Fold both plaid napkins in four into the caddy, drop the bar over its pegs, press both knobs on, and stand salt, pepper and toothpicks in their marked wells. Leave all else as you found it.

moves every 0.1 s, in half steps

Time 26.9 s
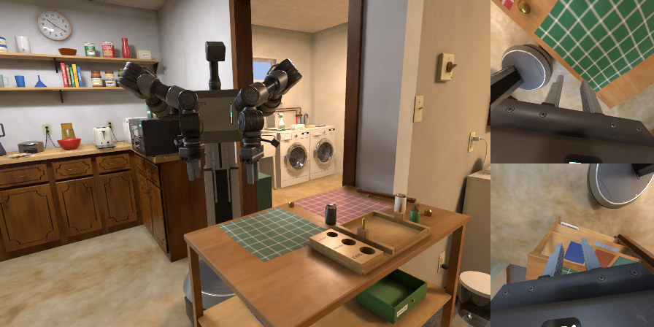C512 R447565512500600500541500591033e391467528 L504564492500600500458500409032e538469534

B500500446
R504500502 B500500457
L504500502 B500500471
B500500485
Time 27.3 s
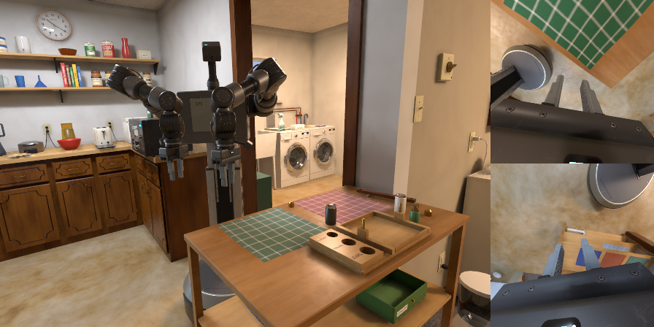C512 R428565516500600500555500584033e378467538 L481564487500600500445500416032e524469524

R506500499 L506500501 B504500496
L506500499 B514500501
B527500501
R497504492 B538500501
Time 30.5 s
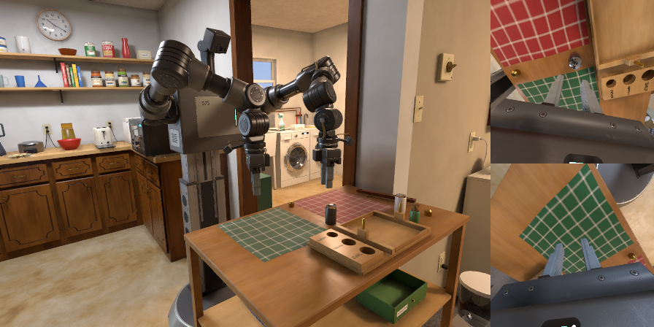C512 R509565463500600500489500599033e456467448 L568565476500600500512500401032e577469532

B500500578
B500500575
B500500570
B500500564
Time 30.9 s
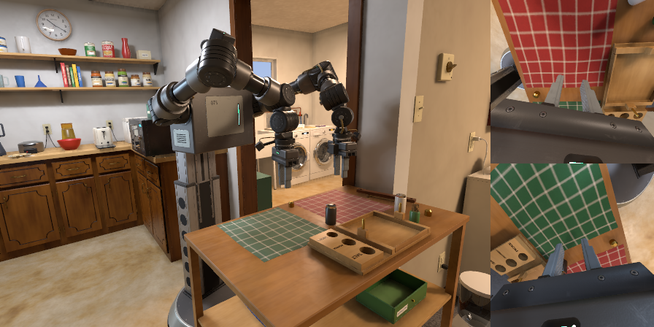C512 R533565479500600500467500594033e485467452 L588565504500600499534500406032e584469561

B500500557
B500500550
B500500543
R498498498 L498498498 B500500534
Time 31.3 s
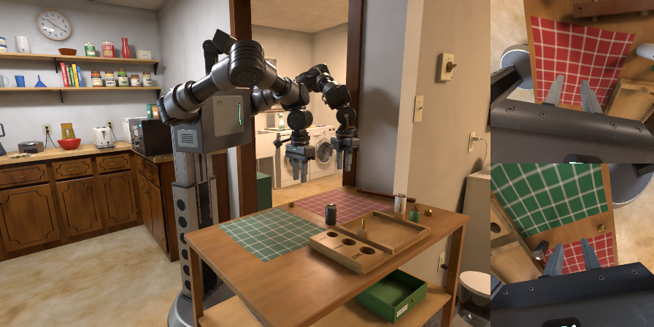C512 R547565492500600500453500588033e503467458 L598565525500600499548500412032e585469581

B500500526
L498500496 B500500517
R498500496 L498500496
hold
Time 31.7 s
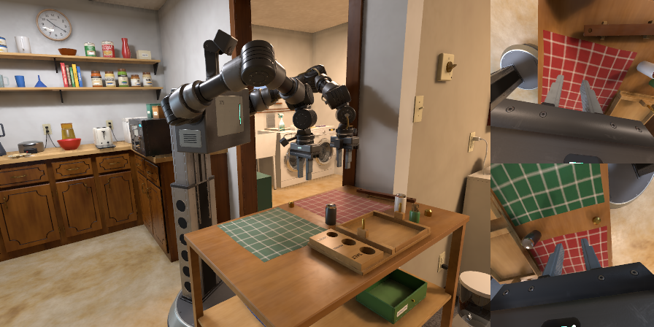C512 R551565497500600500448500585033e510467461 L600565533500600499552500415032e585469588

hold
hold
hold
hold
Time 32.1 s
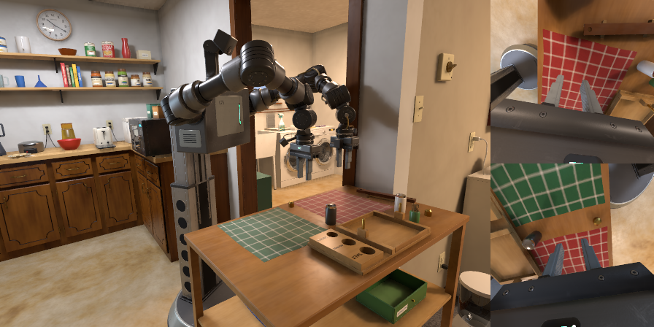C512 R551565496500600500448500585033e510467461 L600565532500600500552500415032e585469588

R516522500 L514524495
R532548501 L529548489
R548572501500498500500 L544572483500498500500
R558580500 L554580480e500580464
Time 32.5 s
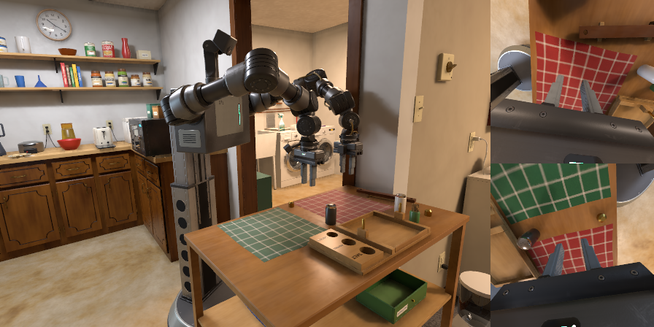C512 R555570497500600500448500585033e514474464 L603570531500600500552500415032e585476584

R559584502 L554584480e496596460
R555580502500498498500 L548582483500498498500e487594457
R536570502 L533570488e486576465
R520556500 L517556494e490558477
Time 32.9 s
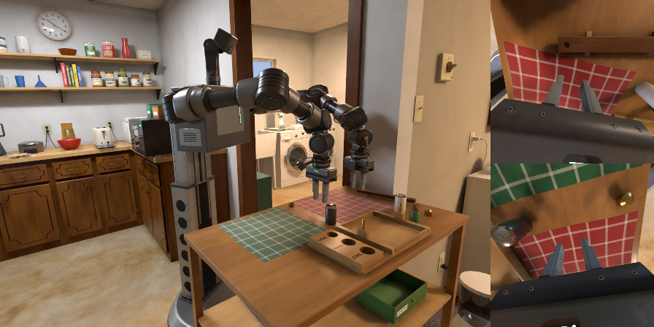C512 R567588497499600500447500585033e521486471 L614588527500600500554500416032e583494576

R506534501 L506534497e495536490
R502510500 L502510500500500500500e500512496
hold
hold
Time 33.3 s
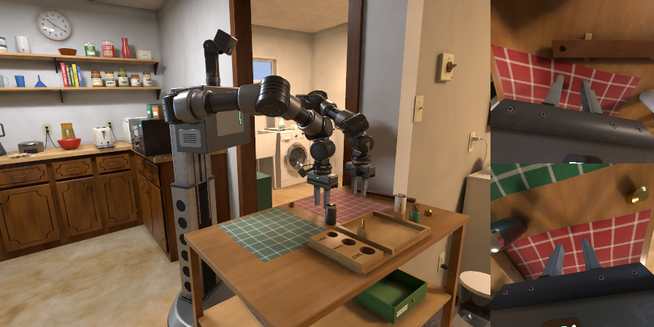C512 R568593497500600500447500585033e522490472 L615593527500600500554500416032e582498575

hold
hold
R498516502 L498518500500492500500
R498530502500502500500 L496532502502486498500
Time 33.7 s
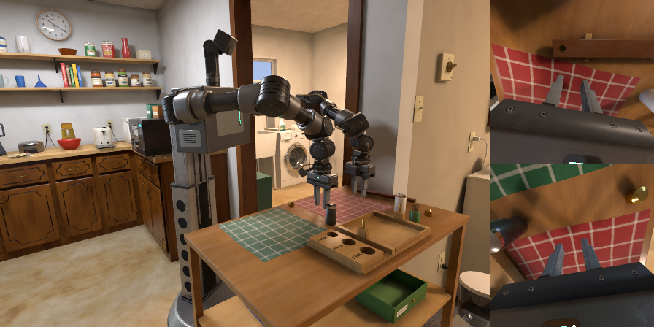C512 R568593497500600500447500585033e522491472 L615593527500600500555500416032e582499574

R498534502 L496532502
R500524500 L500520500500496500500
L500510500
hold
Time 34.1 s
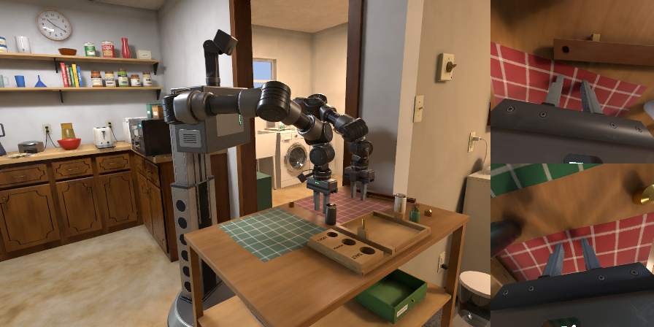C512 R568598497500600500448500585033e522494473 L615598527500600500559500419032e582503574

hold
R500506500500500502497 L500504498500500500497
hold
hold
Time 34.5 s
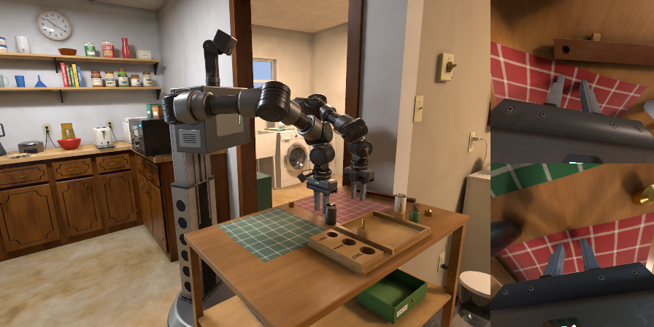C512 R568598497500600500448500585030e522494473 L615598527500600500559500419029e582503574

R500506500500500500497 L500504500500500500497
hold
R500506500500500500497 L500504500500500500497
hold
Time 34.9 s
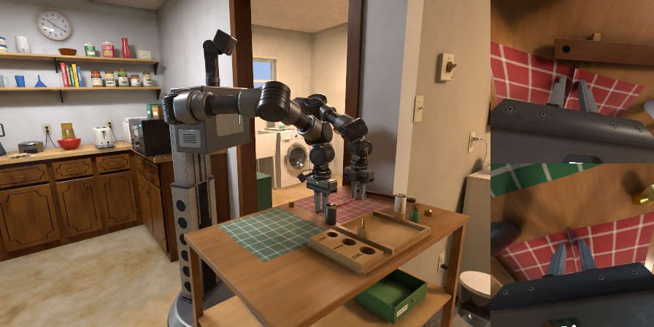C512 R567598497500600500448500585024e522494473 L614598527500600500559500419023e582502574

R500506500500500500497 L500504500500500500497
hold
R500506500500500502497 L502504500500500500497
hold
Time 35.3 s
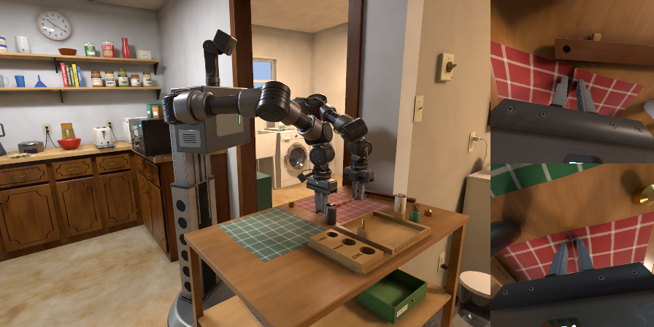C512 R567598497500600500448500585018e522494473 L614598527500600500559500419017e582502574

R500506500500500500497 L502504498500500500497
hold
R500506500500500500497 L500504500500500500497
hold
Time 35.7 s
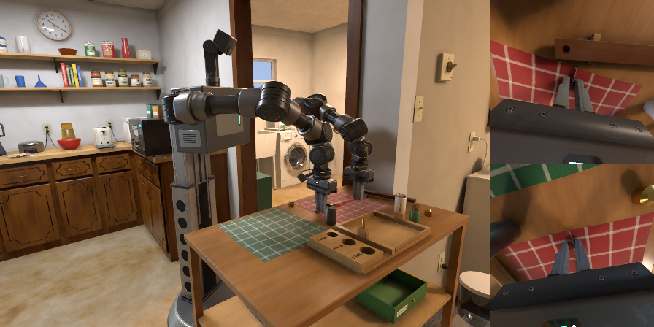C512 R567598497500600500448500585013e522494473 L615598527501600500559500420012e582502574

R500506500500500500497 L500504500500502500497
hold
R500506500500500500497 L502504500500500500497
hold
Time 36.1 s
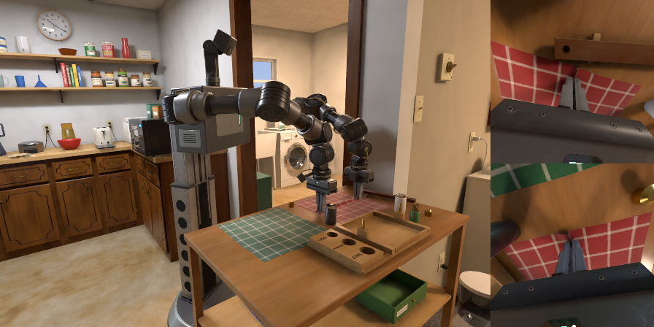C512 R567598497500600500448501585004e522494473 L614598527501600500559500419002e582502574

R500506500500500502497
hold
hold
R502500498 L502500498
R503478494500498500500 L503478494500504500500
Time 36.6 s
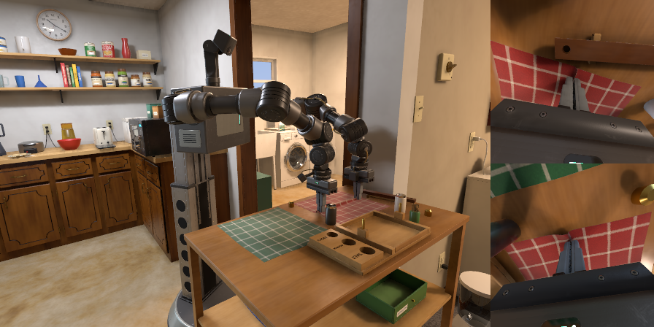C512 R567598497500600500448500585002e522494473 L614598527500600500559500419002e582502574

R507452489500498500507e493458491 L507450489500506500500
R508426483500498498500e491438493 L510426485500508500500
R510416479498498498500 L512416481498508498500
R517410470492498497500 L517410470493506495500
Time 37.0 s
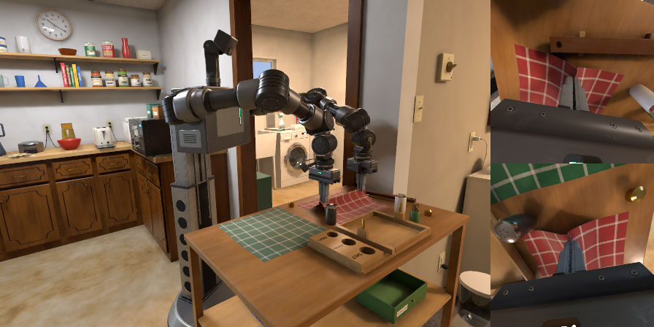C512 R569585494501600499446501584002e521484472 L617585524501600499555499417002e581494573

R522412463487498493500 L522412463489502493500
R528412459485500492500 L528414459485500492500
R528414457485500492500 L528416459483500490500
R524422459485500492500 L524420459485500490500
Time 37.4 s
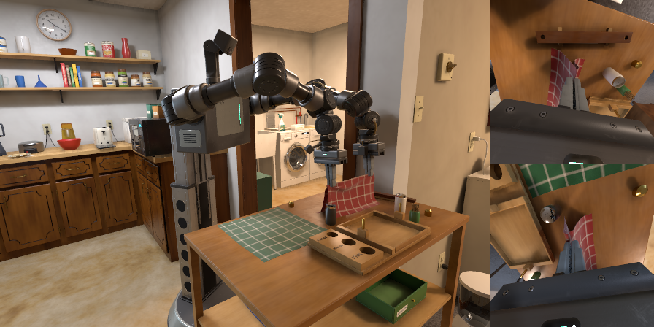C512 R574570488505599491446510584002e518472472 L621570518506599492554490416002e580485573

R517436470487500493500 L517434470489500493500
R498474502500500500500 L498474502500500500500
R478512537513500507500e500500498 L480512536513500507500
R464538560519500512500 L466538560519500512500
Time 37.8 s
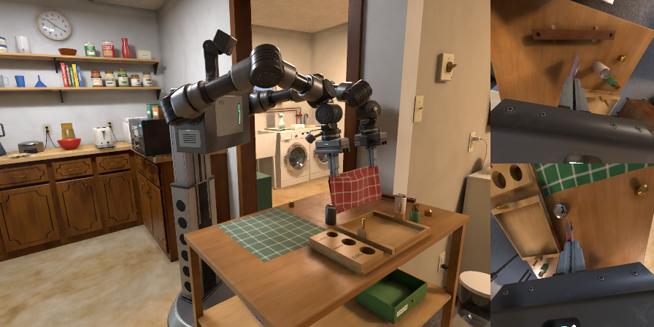C512 R575560485508599488446515583002e517468473 L622560515509599488554485417002e580481573

R459544569519500512500 L459544567519500512500
R459546567515500510500 L459546567515500510500e527502545
R460546561509500507500 L460546561509500507500
R464546556 L464546556504500504500
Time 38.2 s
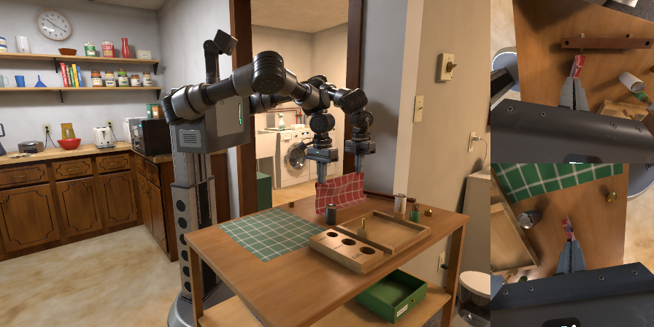C512 R566570499500600499446501584002e518473472 L614570529501600500554499416002e585481581

R467546554502500500500 L467546552
R469550554 L469550554
R467554552 L467554554
R469554548 L469552548
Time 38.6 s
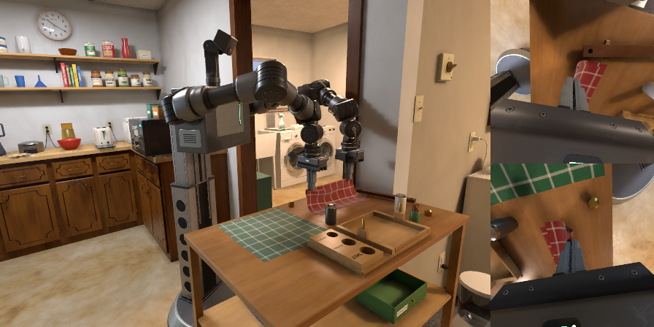C512 R560580509500600500446500584002e521480473 L607580539500600500554500416002e591486593

R472550543e514534519 L472550543
R474550541e514534521 L474550541
R474552539e515536525 L474552541
R476548537 L476548539
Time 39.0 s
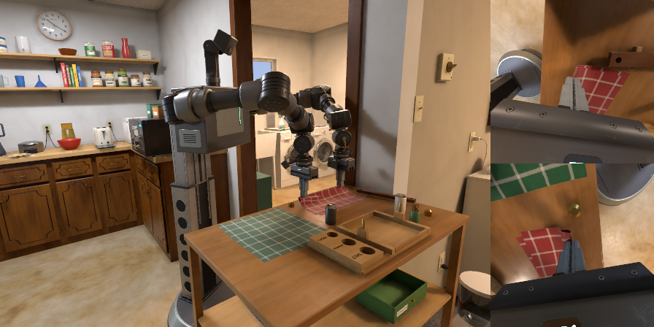C512 R555591518500600500446500584002e523488477 L602591548500600500554500416002e593491600

R479542532500500500520 L479542532500500500520
R486526520 L488526519
L495510507
hold
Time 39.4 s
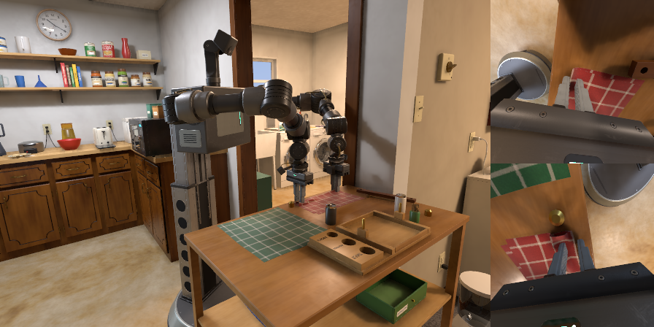C512 R552596522500600500446500584022e525492480 L599597552500600500554500416019e594495604

hold
hold
hold
hold
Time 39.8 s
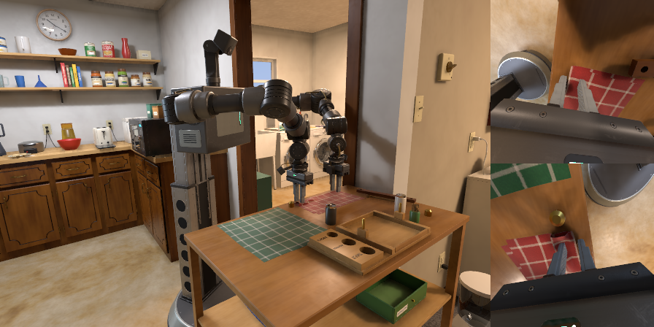C512 R552596522500600500446500584022e525492480 L599597552500600500554500416022e594495604

R500470500 L496476500e500480504
R500438500 L488452501e498460504
R500414500 L462438504
R498408502 L433440509
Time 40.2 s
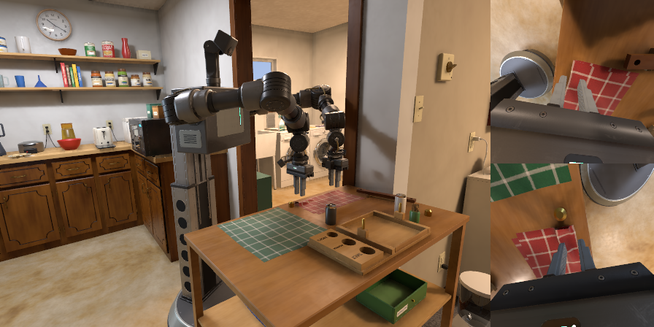C512 R552587522500600500446500584022e524485478 L596589552500600500554500416022e594489605

R498410500 L413446511
R498424500 L409450512
R500456500e492462501 L407452512
R500484500 L409452510
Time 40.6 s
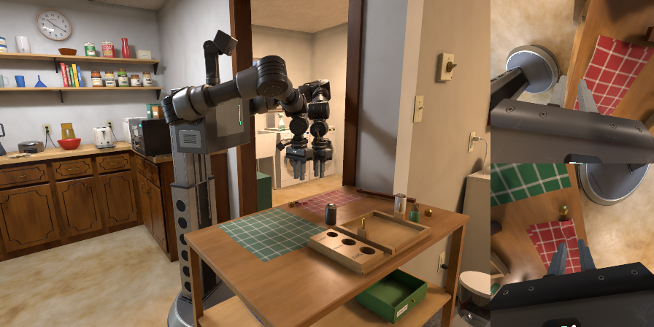C512 R552572522500600500446500584022e521474477 L578578554501600500554499416022e594482606

R500498500 L419458511
L432466507
L456480505
hold
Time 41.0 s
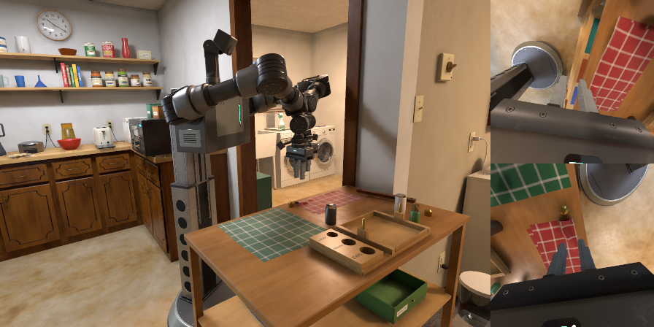C512 R552571522500600500446500584022e521473478 L565572556501600500554499416022e592477603

hold
hold
hold
B502500505
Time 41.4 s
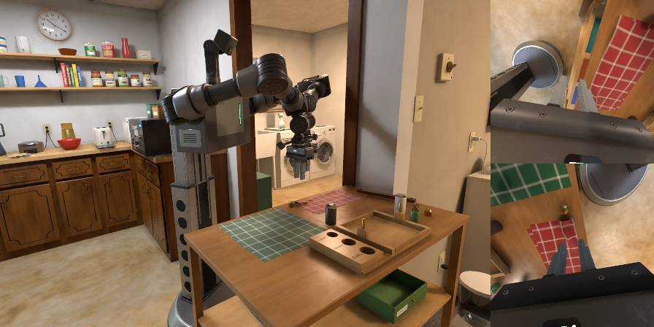C512 R552571522500600500446500584022e521473478 L564572556500600500554500416022e592477603

B508500518
L502500502 B517501535
R506502503 L506502503 B525501551
B530502560
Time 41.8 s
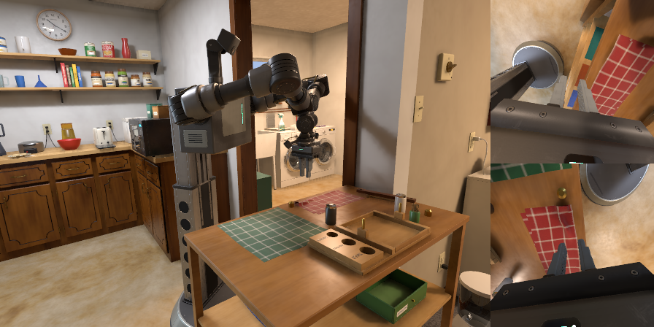C512 R561571528500600500438500579022e536473481 L571571563501600500562500421022e595477613

B531502564
B529502560
L494496501 B525501550
B517501535
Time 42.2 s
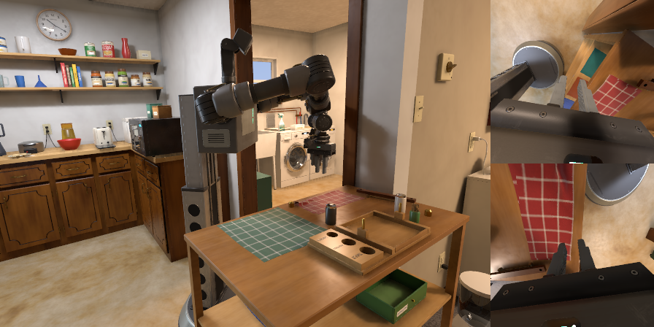C512 R580572543500600500425500567022e562473492 L584572579500600500574500433022e597477632

B508500518
R496498496 L496498496 B502500511
B500500515
R496498498 B500500520
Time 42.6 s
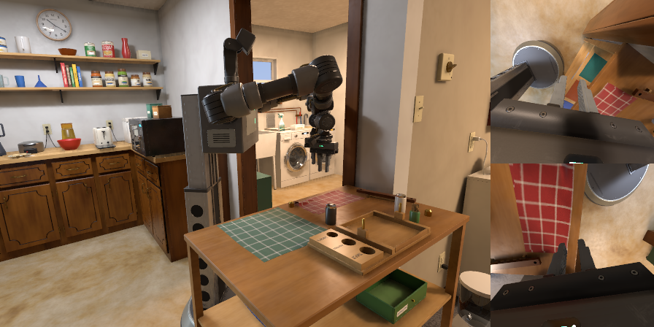C512 R583571548500600500422500563022e568473496 L584571584500600500578500437022e596477638

B500500513
L504502502
hold
hold
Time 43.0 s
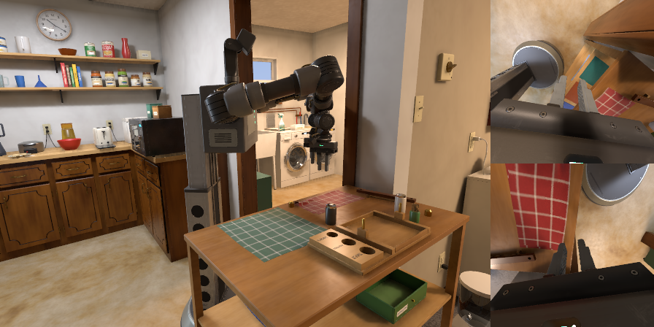C512 R584571551500600499421500561022e570473498 L585572587500600500579500439022e595477640

hold
hold
hold
hold
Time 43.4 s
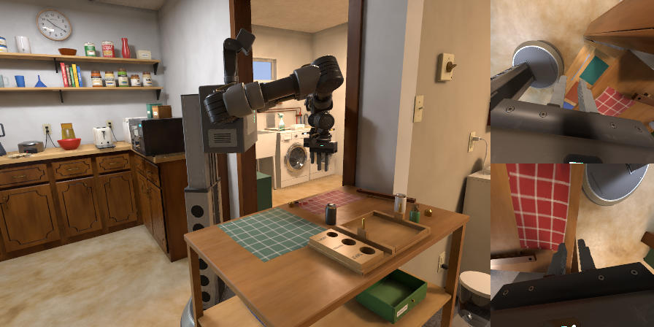C512 R584571551500600500421500561022e570473498 L584572586500600500579500439022e595477640

R500500498
hold
hold
R499506490500486500503 L500486500
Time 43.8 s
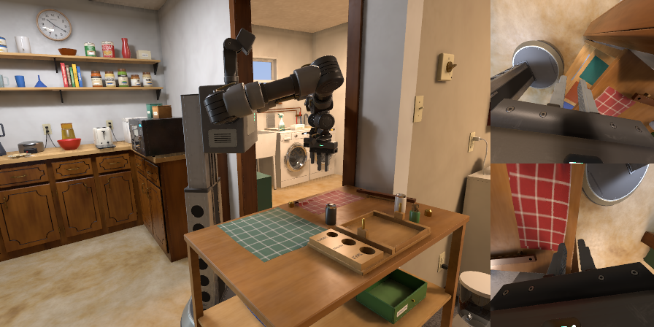C512 R584571550500600500421500561022e570473498 L584571586500600500579500439022e595477640

R500514480500472500507 L500476502
R499518472500462500500 L500478500
R499518470500462500505
R499518472500462500500
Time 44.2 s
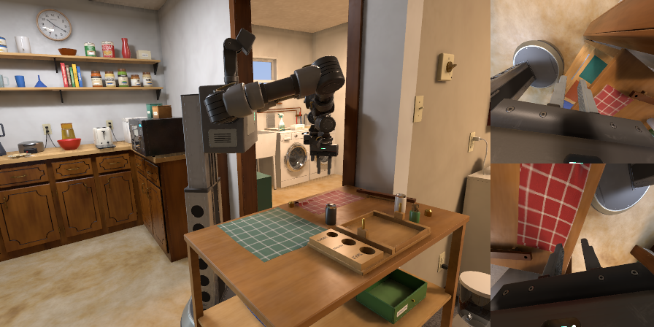C512 R584575546500600500409500542033e570474494 L584568586500600500579500439022e594475641

R499518472500464500503
R499518474500464500500
R499516472500464500504
R499516472500462500500e497496486
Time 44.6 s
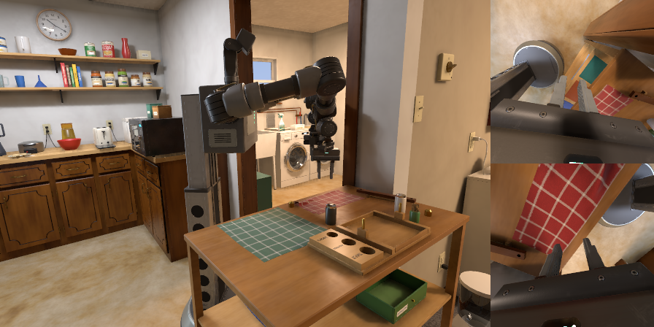C512 R583578540500600500402500517040e569476491 L584568586500600500579500439022e594475641

R499516472500462500503
R499518474500464500500
R499518472500464500503
R499518472500464498500
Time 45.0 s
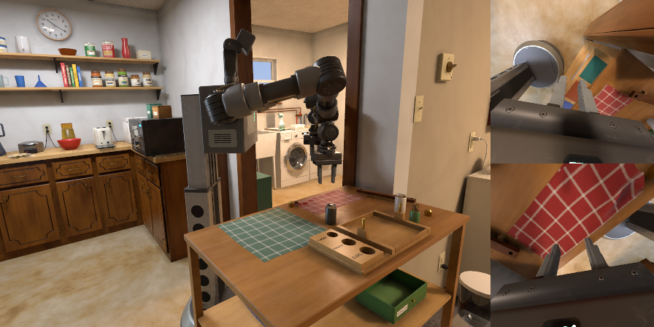C512 R583581535500600500400500495046e569476487 L584568586500600500579500439022e594475641

R499518470500462498504
R499518472502462500500
R499518474500464500503
R499518474500464500500
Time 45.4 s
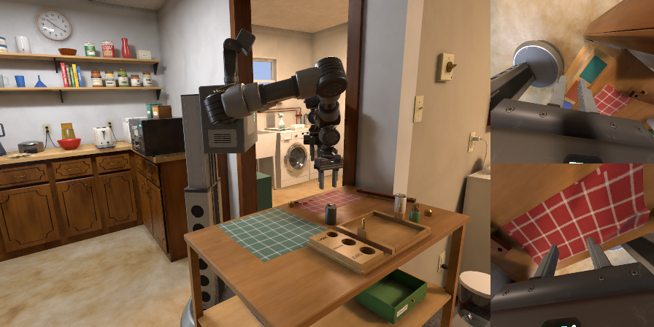C512 R583586529500600500406500466053e569477483 L584568586500600500579500439022e594475641

R499520474500464500500
R500530478500470500500
R498536484500480500500e504538483
R499528492500490500500e502532484
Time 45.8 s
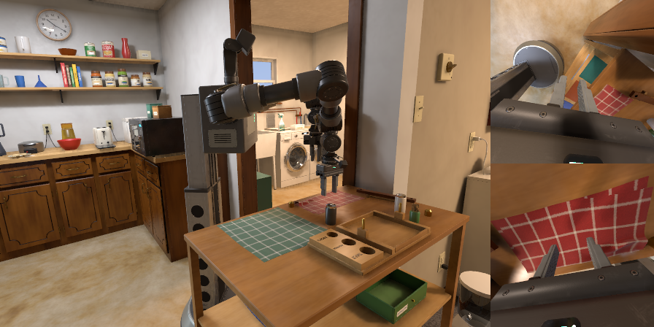C512 R583591525500600500415500447053e569481480 L584568586500600500579500439022e594475641

Re501518492
hold
hold
hold
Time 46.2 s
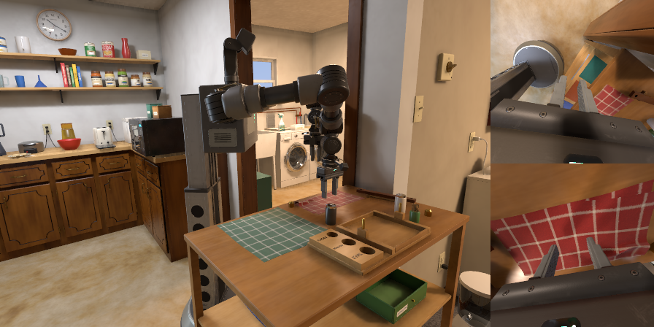C512 R583593524500600500416500446053e569483479 L584568586500600500579500439022e594475641

hold
R496516496
R489530495500502500500e501532490
R489532495e501540488
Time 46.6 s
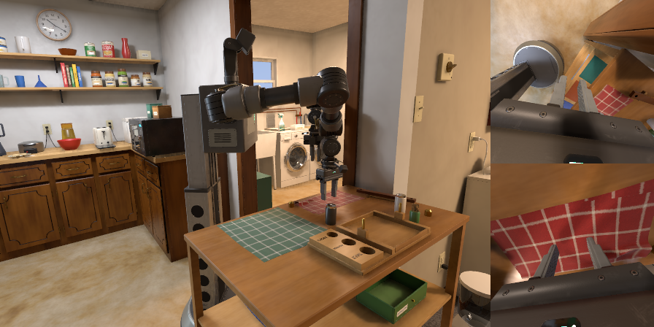C512 R583594524500600500416500446053e569486479 L584568586500600500579500439022e594475641

R496522496e501530490
Re499518492
hold
hold
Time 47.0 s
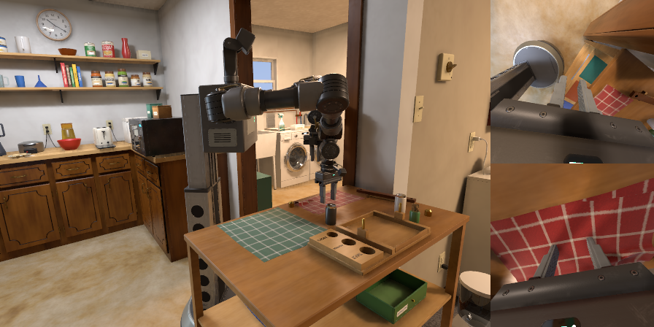C512 R582598524500600500415500447053e569490477 L584568586500600500579500439022e594475641

R502506500500500500497
hold
hold
R500506500500500500497
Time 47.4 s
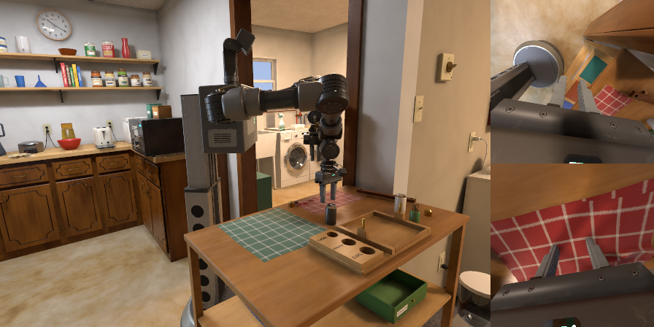C512 R582598524500600500415500447050e569490477 L584568586500600500579500439022e594475641

hold
R500504498500500500497
hold
R500506498500500500497
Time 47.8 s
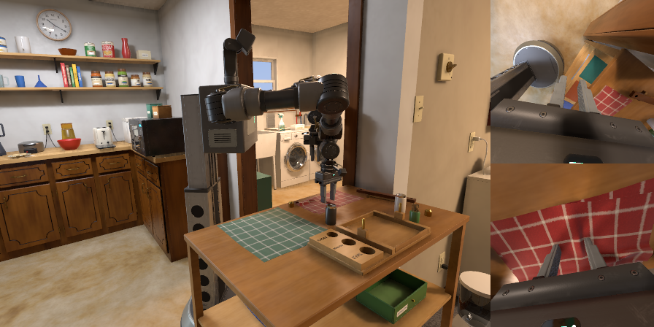C512 R582598524500600500416500446044e569490477 L584568586500600500579500439022e594475641

hold
R500504500500500500497
hold
R502506500500500500497
